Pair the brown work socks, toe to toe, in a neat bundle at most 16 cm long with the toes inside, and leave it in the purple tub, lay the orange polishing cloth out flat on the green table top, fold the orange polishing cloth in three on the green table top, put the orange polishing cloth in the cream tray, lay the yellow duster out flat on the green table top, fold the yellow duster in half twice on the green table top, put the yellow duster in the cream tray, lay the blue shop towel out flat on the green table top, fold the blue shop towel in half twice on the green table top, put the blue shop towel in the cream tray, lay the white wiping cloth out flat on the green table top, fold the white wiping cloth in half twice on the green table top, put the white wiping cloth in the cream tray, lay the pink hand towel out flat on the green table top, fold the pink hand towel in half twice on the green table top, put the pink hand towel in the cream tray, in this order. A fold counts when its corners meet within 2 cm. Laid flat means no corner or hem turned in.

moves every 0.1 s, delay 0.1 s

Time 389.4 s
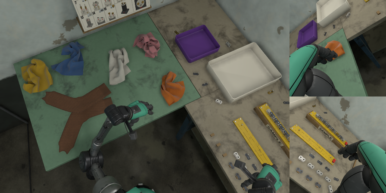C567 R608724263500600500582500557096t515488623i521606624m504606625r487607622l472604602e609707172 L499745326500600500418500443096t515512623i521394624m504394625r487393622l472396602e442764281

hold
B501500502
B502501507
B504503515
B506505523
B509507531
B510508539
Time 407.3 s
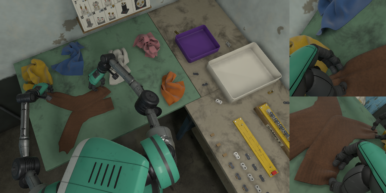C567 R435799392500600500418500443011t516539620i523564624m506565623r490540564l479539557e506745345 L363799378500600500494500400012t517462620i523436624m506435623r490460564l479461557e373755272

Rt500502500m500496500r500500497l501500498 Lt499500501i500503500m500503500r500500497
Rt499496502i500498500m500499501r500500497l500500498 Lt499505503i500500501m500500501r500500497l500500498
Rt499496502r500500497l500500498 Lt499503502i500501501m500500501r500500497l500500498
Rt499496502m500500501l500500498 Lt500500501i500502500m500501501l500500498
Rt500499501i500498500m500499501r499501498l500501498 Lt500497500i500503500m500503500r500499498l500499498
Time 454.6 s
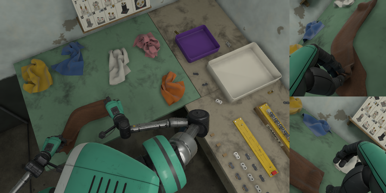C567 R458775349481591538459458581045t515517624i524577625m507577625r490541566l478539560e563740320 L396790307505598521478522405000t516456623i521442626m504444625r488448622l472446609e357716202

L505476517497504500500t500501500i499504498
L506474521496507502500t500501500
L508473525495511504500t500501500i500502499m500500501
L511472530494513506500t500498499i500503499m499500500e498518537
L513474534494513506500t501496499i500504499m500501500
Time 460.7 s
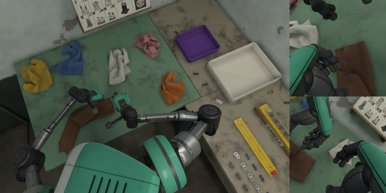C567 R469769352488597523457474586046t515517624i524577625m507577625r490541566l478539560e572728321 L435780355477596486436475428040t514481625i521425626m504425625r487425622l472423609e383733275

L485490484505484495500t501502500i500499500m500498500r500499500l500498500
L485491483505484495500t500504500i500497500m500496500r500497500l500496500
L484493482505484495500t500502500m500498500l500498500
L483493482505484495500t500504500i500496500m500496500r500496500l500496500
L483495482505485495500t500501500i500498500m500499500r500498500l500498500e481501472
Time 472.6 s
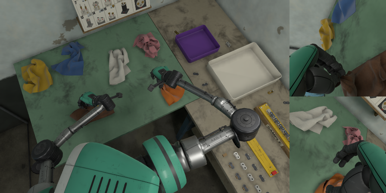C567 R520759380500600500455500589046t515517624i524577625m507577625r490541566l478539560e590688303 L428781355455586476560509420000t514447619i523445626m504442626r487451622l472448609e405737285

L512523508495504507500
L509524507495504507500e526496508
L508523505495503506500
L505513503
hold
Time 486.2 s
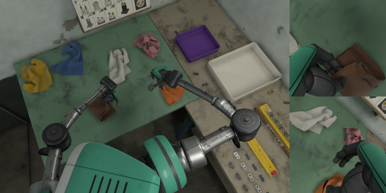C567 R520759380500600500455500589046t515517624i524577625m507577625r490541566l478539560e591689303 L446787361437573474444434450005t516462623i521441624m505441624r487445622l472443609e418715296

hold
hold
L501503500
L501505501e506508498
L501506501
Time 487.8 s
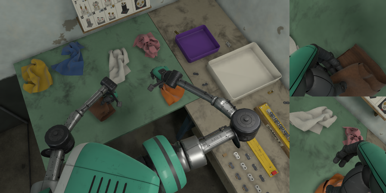C567 R519759380500600500455500589046t515517624i524577625m507577625r490541566l478539560e591689303 L447789362437573474444434450021t515471624i521435625m504435625r488436622l473434609e419719295

L503488503505499491500t500507500i500493500m500493500r500493500l500493500
L504486503506499490500t500502500i500498500m500498500r500498500l500498500
L505484503506499490500t500507500i500494500m500493500r500493500l500493500
L503484503506498491500t500503500i500498500m500498500r500498500l500498500
L499483501506493492500t500507500i500493500m500493500r500493500l500493500
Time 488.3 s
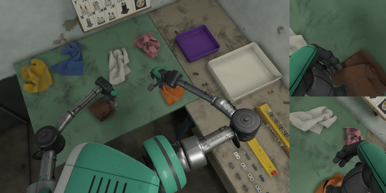C567 R519759380500600500455500589046t515517624i524577625m507577625r490541566l478539560e591689303 L449783364450584481435449443036t515479624i521428625m504427625r488427622l472425609e407718294

L494483499507488492500t500502500i500498500m500498500r500498500l500498500
L487482496508485492500t500506500i500494500m500494500r500494500l500494500
L483481494508484492500t500502500i500498500m500498500r500498500l500498500
L479480491508484493500t500505500i500495500m500495500r500495500l500495500
L476480489508484493500t500502500i500498500m500498500r500498500l500498500
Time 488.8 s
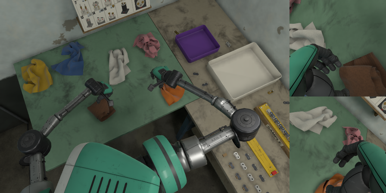C567 R519759380500600500455500589046t515517624i524577625m507577625r490541566l478539560e591689303 L445775363466593484444467424048t515484624i521422625m504421625r488421622l472419609e391717287

L473482488508484493500t500504500i500496500m500496500r500496500l500496500
L472485486507484493500i500498500m500498500r500498500l500499500
L471489486507485493500t500504500i500497500m500497500r500496500l500497500
L471493485507485493500
L470497485506484494500
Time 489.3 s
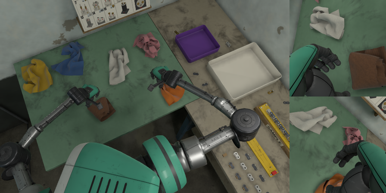C567 R519759380500600500455500589046t515517624i524577625m507577625r490541566l478539560e591689303 L432767356481598491464485408058t514490624i521417626m504417625r487416622l472414609e373718274

L470499485504483496500
L468500483503482497500e479500473
L466500480503482497500
L463501477503483496500
L462502475503483496500
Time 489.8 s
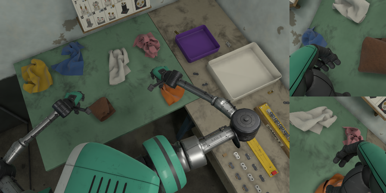C567 R519759380500600500455500589046t515517624i524577625m507577625r490541566l478539560e591689303 L416767347491599495493494400059t514490624i521416625m504416625r487415622l472413609e362719258

L459503473503483496500
L457504471503483497500
L455505470503483497500e484492453
L457505471502484497500
L471503481501489498500
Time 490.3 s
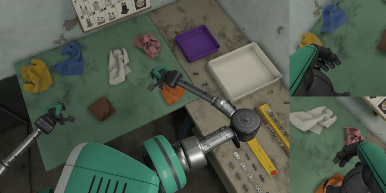C567 R519759380500600500455500589046t515517624i524577625m507577625r490541566l478539560e591689303 L395769333498600499523500403060t514491624i521416625m504416625r487415622l472413609e354717235

hold
hold
hold
L501500500
L500500499
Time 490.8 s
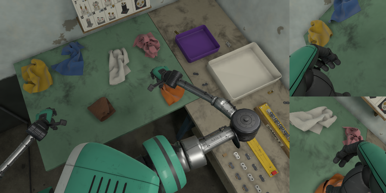C567 R520759380500600500455500589046t515517624i524577625m507577625r490541566l478539560e591689303 L390769330500600500529500404060t514491624i521416625m504416625r487415622l472413609e354717232

Rt500497500i500504501m500502500r500499501
Rt500488501i499514502m499509501r500497512l501499504
Rt500479500i498519501m498519501r499508537l501501526
Rt500477499i498522498m498524500r495544553l497524546
Rt500483498i498515497m498519499r498568538l492559537
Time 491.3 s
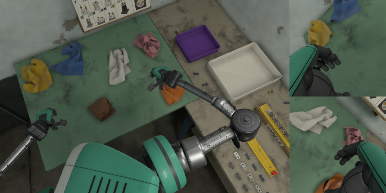C567 R519759380500600500455500589078t515500625i522595627m505592627r489542595l480537579e591689303 L390769330500600500529500404060t514491624i521416625m504416625r487415622l472413609e354717232

Rl492561513
Rr501521500l497535497
Rr500507499l500512496
R497500499500501500500t500502501i500498501m500498500r500501499 L498499499
R479502495502504500500l500502499 L489497493500498500500
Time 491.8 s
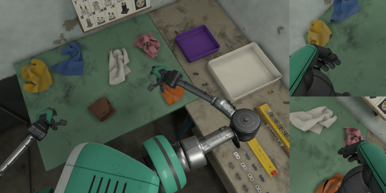C567 R519759380500600500455500589096t515488623i521605624m504606626r487605622l472601604e591689303 L390769330500600500529500404060t514491624i521416625m504416625r487415622l472413609e354717232

R458504491504507501500t500504501i500497501r500499500l500499500 L479495486500496500500
R446505488505509501500i500498501r500498500l500499500 L474495482500495500500
R446505488506510501500t501511503i500494502m500497500r500496500l500498501 L473494483500495500500
R448506488506510501500t500503501i500497500m500496500r500496500l500501500 L475494484500495500500
R450507488506510501500t500502500m500496500r500495500l500497502 L476495485500495500500
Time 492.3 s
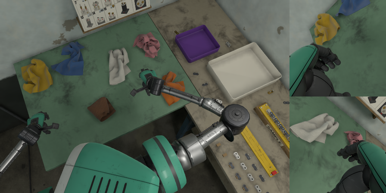C567 R498762376499600507468493594089t515496625i521599626m504602626r487601622l472600604e583708316 L380767323500600500535500406060t514491624i521416625m504416625r487415622l472413609e353712221

R452508486506510501500i500499499m500496500r500497500l500499501e462550529 L478496486500495500500
R454508485506510501500t500500499i500497500m500496500r500496500l500497502 L479495488500495500500
R456509483506510500500t500502499i500496500m500495500l500497501 L480495489500495500500
R457510481505510500500t500503500i500496500m500495500r500495500l500496502 L482495490500495500500
R457511479506510500500t500504500i500497500m500496500l500499500 L483496491
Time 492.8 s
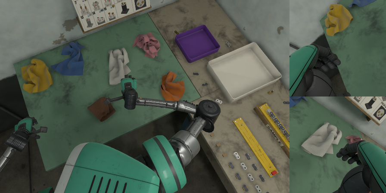C567 R475766369499598517485483597082t515498624i521594626m504595625r487595622l472596606e561732328 L369765316499600500543500410060t514491624i521416625m504416625r487415622l472413609e353708212

R457512478506511500500t500508501i500497500m500498500r500495500l501496502e442533510 L485496492
R455513477507512500500t501521501i500491501m500495500 L485497492
R455514476507512500500t500502500i500497500r500496500l500496501 L485496493
R458514477506511500500t500498499i500498499m500495500r500497500 L486497494
R461513480506510500500i500504499m500499500r500497500e445524485 L488497494
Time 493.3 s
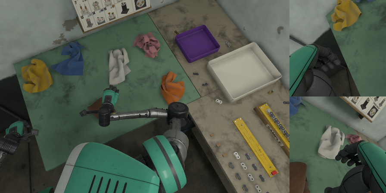C567 R453772357503596528505472596064t515510625i521587626m504589625r487589621l473590609e531747329 L361763312500600500545500411060t514491624i521416625m504416625r487415622l472413609e354705207

R464514482506510500500t500509499i500497500m500498499r500497500l500497500e448538462 L490497495
R467516482506511500500t500501500m500497500e450542447 L491497495
R475518484505513500500t500504500i500495500m500495500r500496500l500496500e457532449 L493498496
R482517489506512500500i500496500m500495500e466518461 L495499497
R490517495505509500500t500505500i500498500m500499500 L497499499
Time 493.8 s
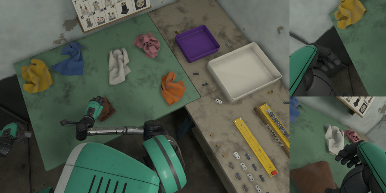C567 R437779349510593535524463590058t515511625i521584626m504584625r488584621l473585609e509762308 L357762310500600500545500411060t514491624i521416625m504416625r487415622l472413609e355703204

R496518498503504500500t500513499i500494500m500497500r500499500
R499517500t500499500i501500500m500499500
R500518500i501500500
R500518500i500501500
R501518500
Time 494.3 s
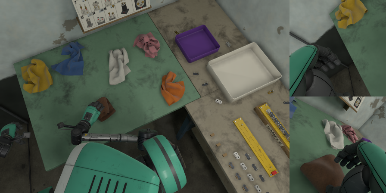C567 R435788348512592538529460587053t515513625i522581626m504581625r488582621l473584609e507764304 L356762310499600500545500411060t514491624i521416625m504416625r487415622l472413609e355703204

R500513500
hold
hold
hold
R501504500
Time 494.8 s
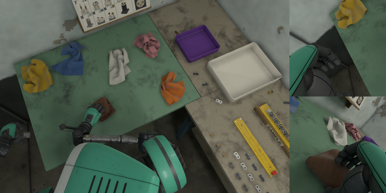C567 R435793348512592538529460587054t515512625i521581626m504581625r488582621l473584609e507764303 L356762310499600500545500411060t514491624i521416625m504416625r487415622l472413609e355703204

R500508500
R500509500
R500505500501500500500t500503500i500498500m500498500r500497500l500497500
R501503501502500499500t500504500m500499500r500494500l500494500
R501501501504500498500t500502500m500498500r500498500l500498500
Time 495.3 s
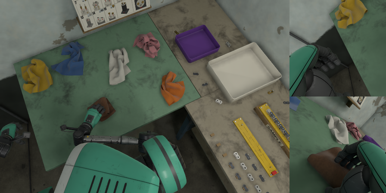C567 R435796348513591539528459586051t515514625i521580626m504580625r488579622l473581609e508765303 L356762310500600500545500411060t514491624i521416625m504416625r487415622l472413609e355703204

R501501502505500498500t500501500i500499500m500499500r500495500l500496500
R501501503506500498500t500506500i500496500m500498500r500496500l500496500 L500500500
R502501503507500498500t500511498i500494499m500497499r500496500
R502501503508500497500t501514497i500491498m500495499r500497500l500497500
R501501502509500497500t501512498i500492499m500494500r500496500l500496500
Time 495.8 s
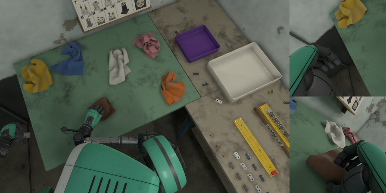C567 R436796350516586549527448581034t516525623i521573625m504576624r488574622l472575609e507764303 L356762310500600500545500411060t514491624i521416625m504416625r487415622l472413609e355703204

R500501502509500497500t500508499i500494500m500495500r500496500
R500501502510500497500t500506499i500495500m500496500r500496500l500496500
R501501502510500497500t500506499i500494499m500495499r500495500l500495500
R501501501507500498500r500495500
R501500501503500499500t500505499i500495499m500496500l500497500
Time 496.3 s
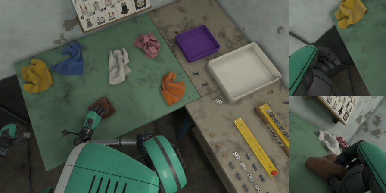C567 R436796351520576562524435572018t516534622i521566624m504569624r488567622l472568609e505764303 L356762310499600500545500411060t514491624i521416625m504416625r487415622l472413609e355703204

Rr500497500l500497500
Rm500497500
R500500500t501505499i500495499r500497500l500498500
Rm500497499l500498500
Rt501506499
Ri499495499r500498500
Rm500498500l500499500
Rt500506498i500494499m500497500r500498500
Ri500494499l500499500
Rt500507498r500498499l500498500
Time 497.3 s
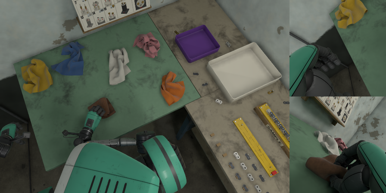C567 R436796351520576562524435572012t516536622i521563625m504564625r488561622l472562609e505764303 L356762310500600500545500411060t514491624i521416625m504416625r487415622l472413609e355703204

Ri500493498m500497499
Rr500498500
Rr500498500
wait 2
R500498500
R500496500
R500493500
R500492500
R500492500
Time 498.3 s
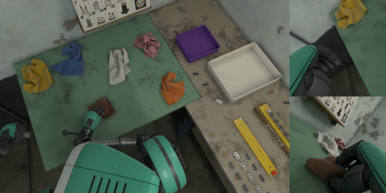C567 R436794351520576562524435572012t516536622i521563625m504563625r487560622l472561609e506764303 L356762310500600500545500411060t514491624i521416625m504416625r487415622l472413609e355703204

R501492500
R501491500e501503496
R500490500
R500490499e501503494
R501488500t501508498
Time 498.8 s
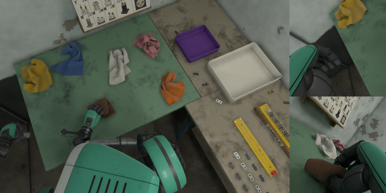C567 R436790351520576562524435572012t516536622i521563625m504563624r487560622l472561609e506765302 L356762310500600500545500411060t514491624i521416625m504416625r487415622l472413609e355703204

R503488501e503503495
R504487502l500499500
R505486502m500497500r500498500
R506485503i499493498
R507484504m500497499e505502497
